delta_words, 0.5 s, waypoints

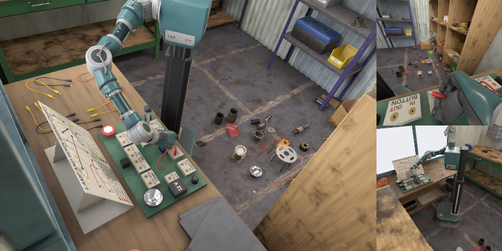R 34 973 790, 0 85 53, 100 0 -1, 10, tips 17 29 106, 18 64 108, 7 43 74, -10 40 66, -21 39 60. Base. Camera 1791, 10 74 67, 99 -14 0

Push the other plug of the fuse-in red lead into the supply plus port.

R left 1 down 1 tipaway 0 open 1t500500501i500500500m500500500r500500499l500500500
